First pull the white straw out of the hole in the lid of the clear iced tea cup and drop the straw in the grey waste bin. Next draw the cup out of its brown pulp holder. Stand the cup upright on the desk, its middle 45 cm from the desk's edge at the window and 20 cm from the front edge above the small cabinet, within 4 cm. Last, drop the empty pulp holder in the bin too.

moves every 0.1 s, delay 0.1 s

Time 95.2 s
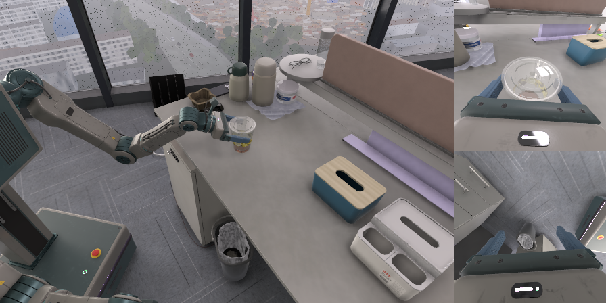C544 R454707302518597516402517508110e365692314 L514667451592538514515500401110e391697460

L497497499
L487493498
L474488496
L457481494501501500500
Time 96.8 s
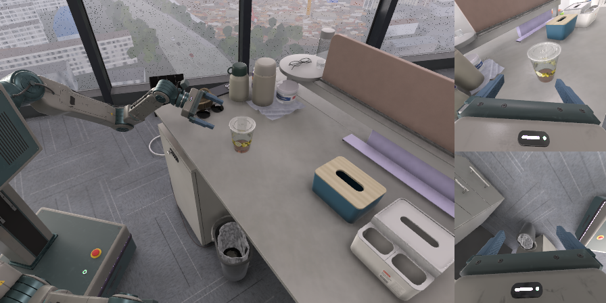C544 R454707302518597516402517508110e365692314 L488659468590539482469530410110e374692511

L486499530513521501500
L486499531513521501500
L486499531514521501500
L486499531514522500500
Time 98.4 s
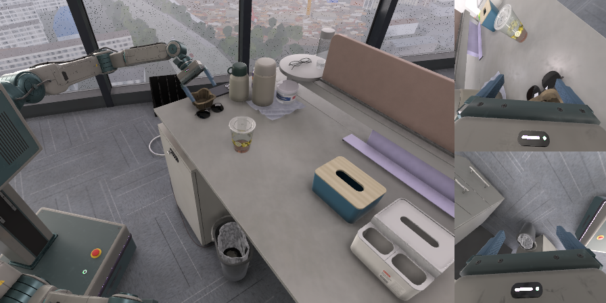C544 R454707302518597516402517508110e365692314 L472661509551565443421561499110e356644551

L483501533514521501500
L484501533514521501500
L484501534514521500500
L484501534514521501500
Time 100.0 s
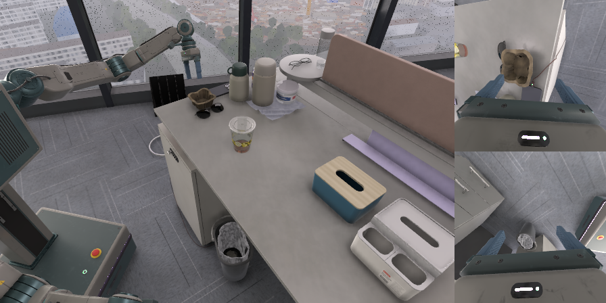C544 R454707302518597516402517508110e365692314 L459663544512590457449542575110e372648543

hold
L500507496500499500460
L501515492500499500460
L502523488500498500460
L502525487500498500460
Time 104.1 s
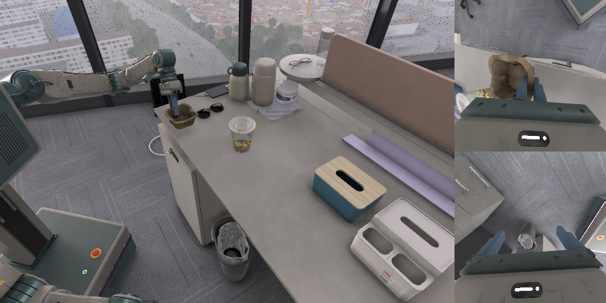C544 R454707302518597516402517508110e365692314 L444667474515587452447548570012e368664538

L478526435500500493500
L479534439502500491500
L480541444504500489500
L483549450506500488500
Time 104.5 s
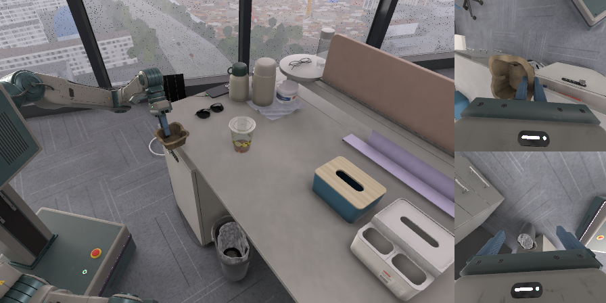C544 R454707302518597516402517508110e365692314 L438676453522585453451551570012e369681526

L485555457507500488500
L489560464509501488500
L492564470511502488500
L496567474513502488500
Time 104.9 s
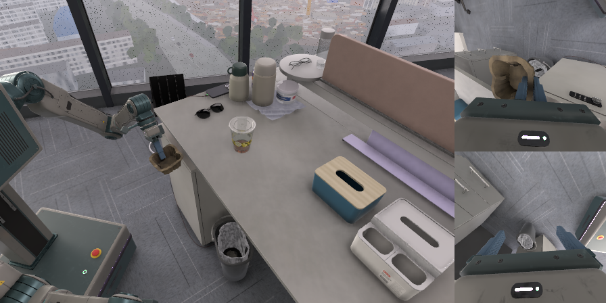C544 R454707302518597516402517508110e365692314 L433694440533585459458552574012e361703505

L499569478515503488500
L503570481517504489500
L507571484519506489500
L511571485521507490500
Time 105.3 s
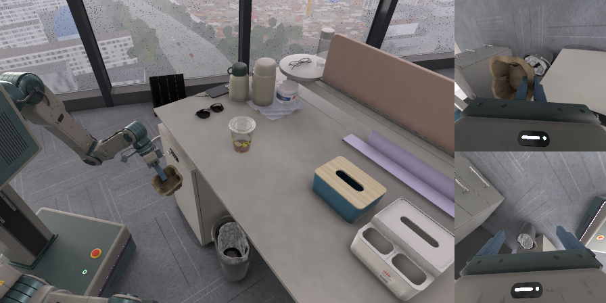C544 R454707302518597516402517508110e365692314 L433713433542585469466546582012e343719479

L515571486522508491500
L518569486523508493500
L521566485523509494500
L523562484524509495500
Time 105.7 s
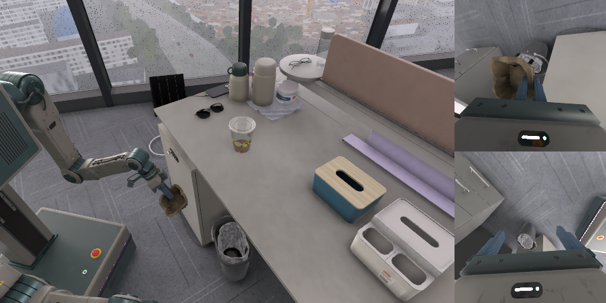C544 R454707302518597516402517508110e365692314 L438739428549586487478527594011e330724457

L525558484524510496500
L526553483523510497500
L526547484522509498500
L523538486519508499500
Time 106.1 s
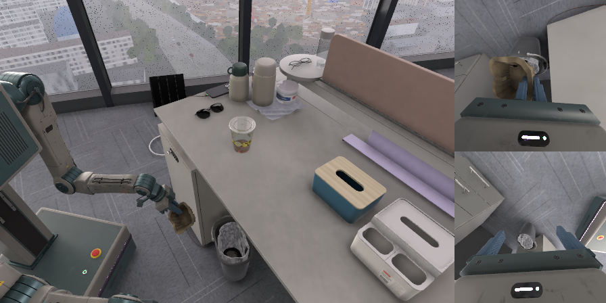C544 R454707302518597516402517508110e365692314 L445757422552586503489502599011e329722442

L518528489514506499500
L512517493509504499500
hold
hold
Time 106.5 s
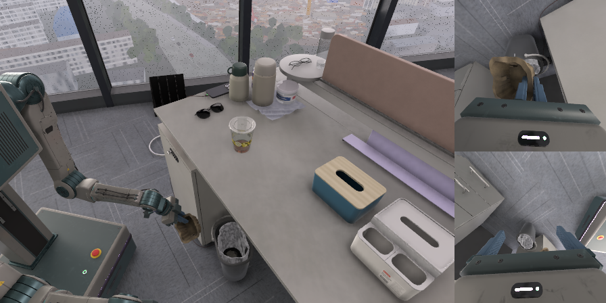C544 R454707302518597516402517508110e365692314 L451767419553584513496487599011e334721434

hold
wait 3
L501500501
L502500502
hold
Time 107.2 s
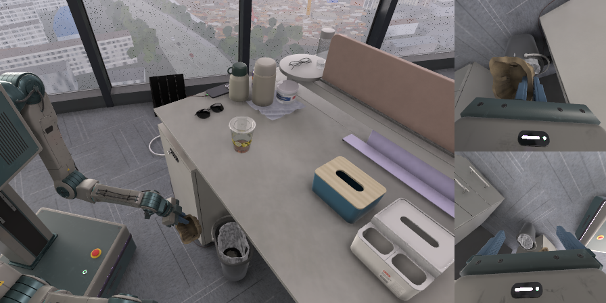C544 R454707302518597516402517508110e365692314 L451767419553583514496486599011e334721434

hold
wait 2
R499500501 L499501500
R499507501e501508500 L499507500e501508500
R499516501e501517500 L499516500e501517500
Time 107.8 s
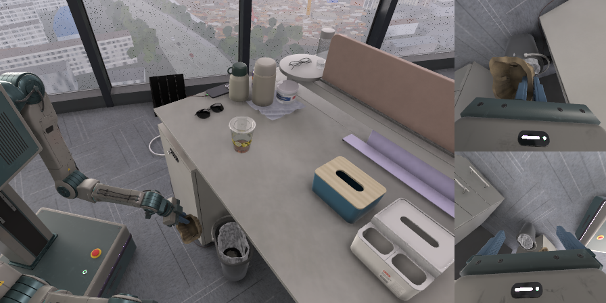C544 R454707302518597516402517508110e365692314 L452768419553583514496486599011e335721434

R499526500e500525500 L500525500e502525500
R500532500e499529500 L500532500e502528501
R500532500e499529500 L500532500e502528501
R500529500e500528500 L500529501e501528500
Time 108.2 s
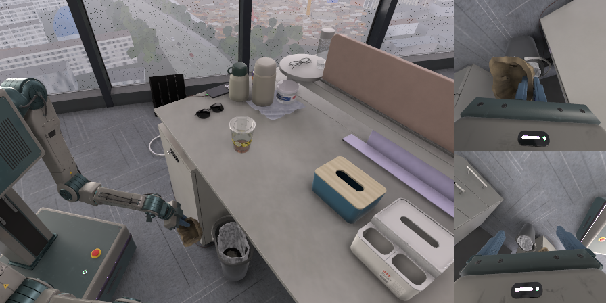C544 R454715302518597516402517508110e364698314 L452775419553583514496486599011e335727434

R499526501e501528500 L499527501e501528500
R499524501e501527500 L499525501e501528500
R499519501e503525499 L499520500e501528499
hold
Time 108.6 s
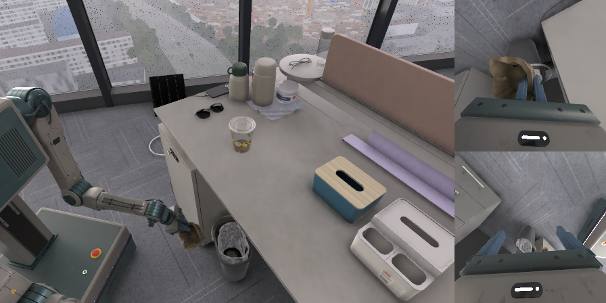C544 R454724302518597516402517508110e364708314 L452784419553583514496486599011e335736435

R500504500 L500504500
L500500500
hold
hold
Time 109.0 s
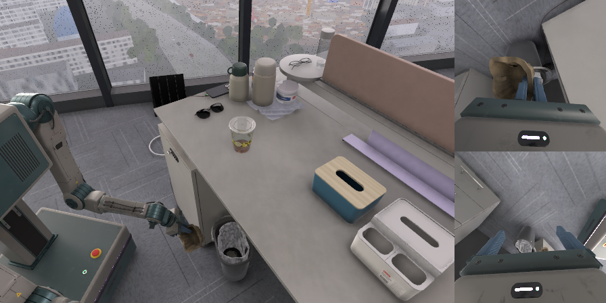C544 R454727302518597516402517508110e365712314 L452787419554583514496486599011e335741434

hold
L501499501501500500500
L510498503503502498500
L521497505507504496500
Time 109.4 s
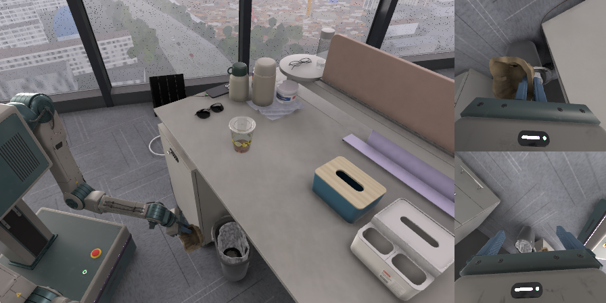C544 R454727302518597516402517508110e365712314 L452787419553583514496486599011e335740434

L536496509511507493500
L547495511514509491500
L555493513516510490500
L558493514518511489500
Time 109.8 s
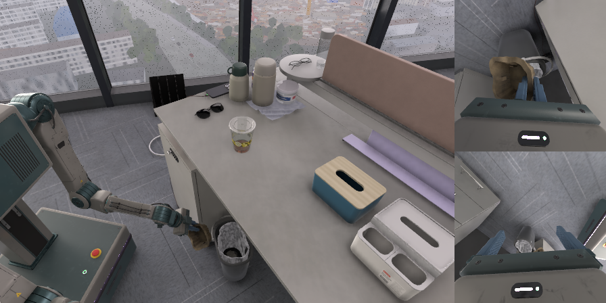C544 R454727302518597516402517508110e365712314 L463787421561577519502474597011e341740435

L558492514518511489500
L559493514518511488500
L559492513518511488500
L557495512518511489500
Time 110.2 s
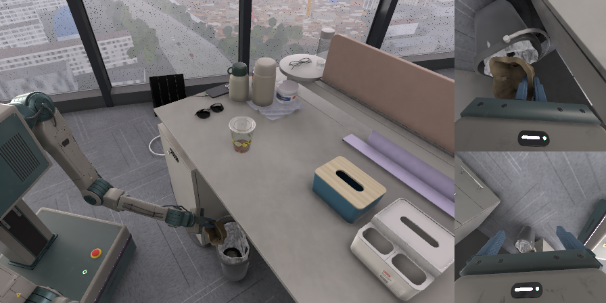C544 R454727302518597516402517508110e365712314 L482785426572564526508455589011e355736436

L550505511516510490500
L541517509513508492500
L525529505
L513534503
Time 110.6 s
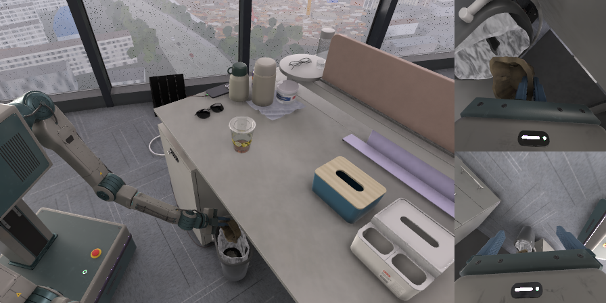C544 R454727302518597516402517508110e365712314 L498787429581551528511440579011e370730438

L504532501501502499500
L500525501500501500500
L499515500
hold
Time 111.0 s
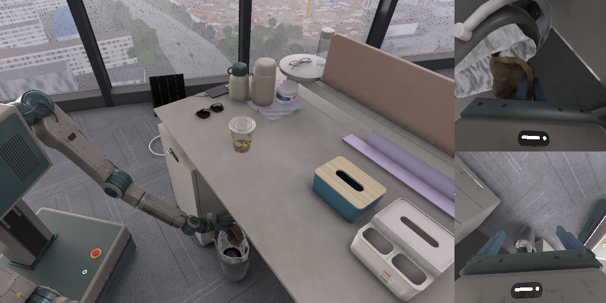C544 R454727302518597516402517508110e365712314 L501797429582549528511438578011e380724437

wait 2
L499498500
hold
L499498500500500500540
L499498500500500500540
L499498500500500500540
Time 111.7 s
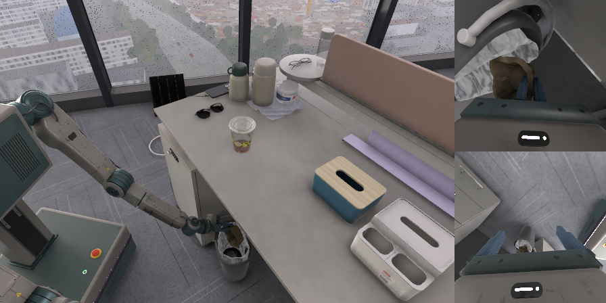C544 R454727302518597516402517508110e365712314 L501799429582550527511438578011e382722436

L499498500500500500540
L499498500500500500540
L499498500500500500530
hold
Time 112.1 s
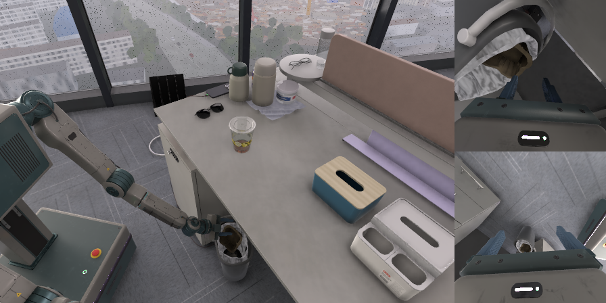C544 R454727302518597516402517508110e365712314 L501799429582550527512438578051e383722436

hold
hold
hold
hold
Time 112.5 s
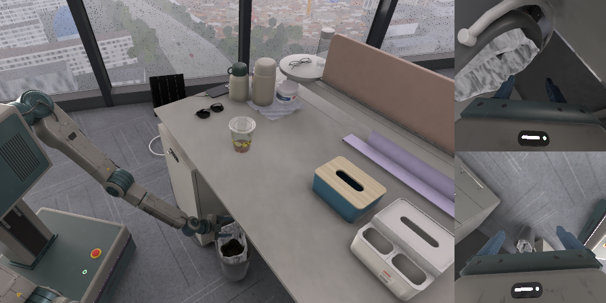C544 R454727302518597516402517508110e365712314 L501799429582550528512438578065e383722436

hold
hold
hold
L498497500
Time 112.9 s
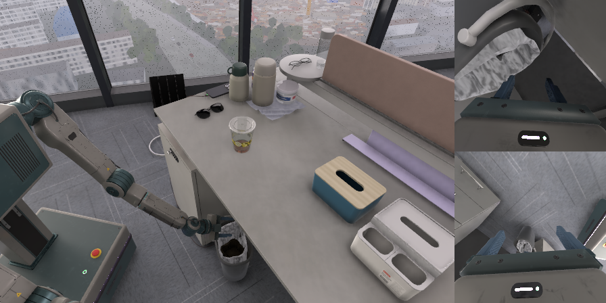C544 R454727302518597516402517508110e365712314 L501799429582550528512438578065e383722436

hold
hold
hold
hold
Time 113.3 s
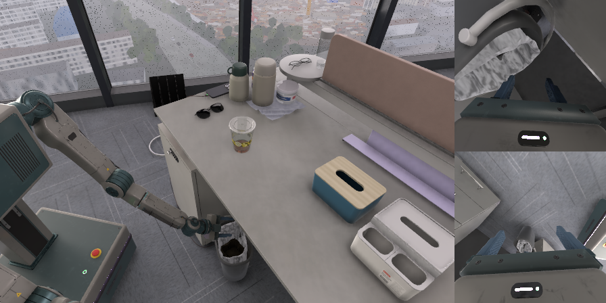C544 R454727302518597516402517508110e365712314 L500799429582550527512438578065e382722436

hold
hold
hold
L491489498
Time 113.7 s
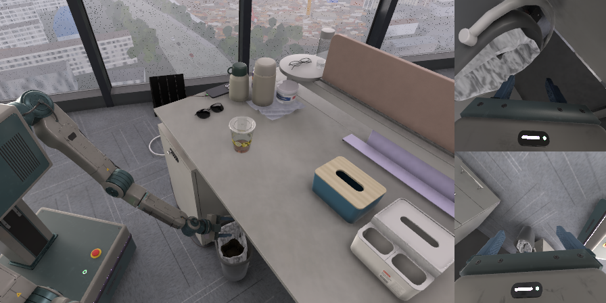C544 R454727302518597516402517508110e365712314 L500799429582550528512438578065e382722436

L482480495
L469470491499499500500
L459464489497499501500
L448465488494497503500
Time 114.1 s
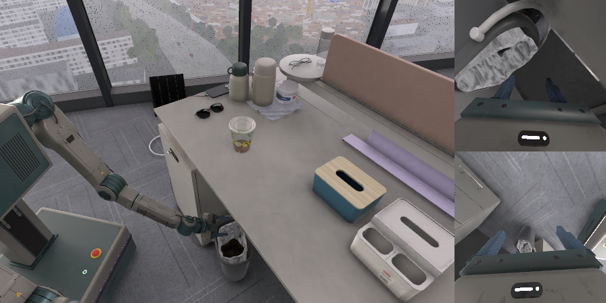C544 R454727302518597516402517508110e365712314 L495793427582550528511439578065e372729437

L442470488492496505500
L441477489491494505500
L446482490491494505500
L457487493492495504500
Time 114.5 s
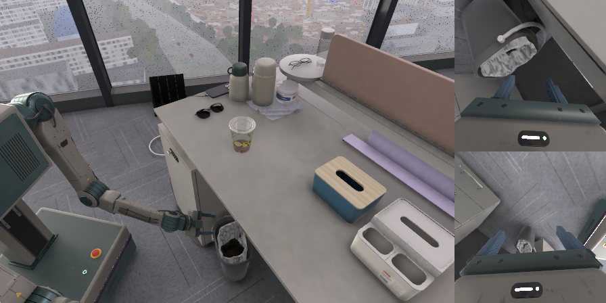C544 R454727302518597516402517508110e365712314 L477784423578557526511446583065e351737435

L469491495494496504500
L482495498
hold
hold
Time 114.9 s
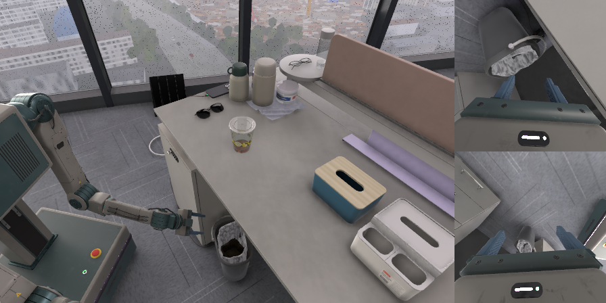C544 R454727302518597516402517508110e365712314 L467782422575561526510452587065e340739433

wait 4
L500499500
L500500500
hold
L500499500
hold
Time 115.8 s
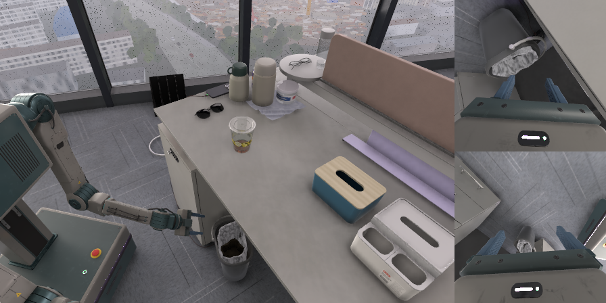C544 R454727302518597516402517508110e365712314 L467782422574562526509452587065e340739433

hold
hold
hold
hold
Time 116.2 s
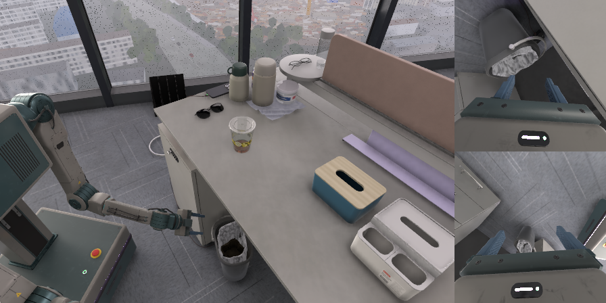C544 R454727302518597516402517508110e365712314 L467782422574562526509452587065e340739433

hold
hold
hold
hold
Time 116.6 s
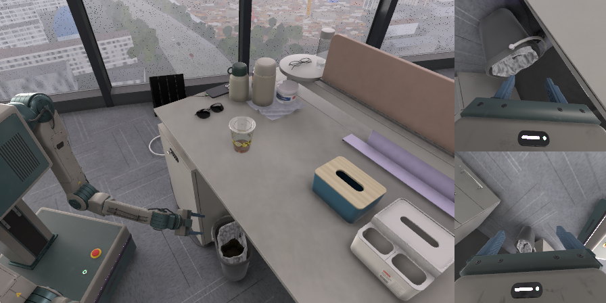C544 R454727302518597516402517508110e365712314 L467782422574562526509452587065e340739433

done
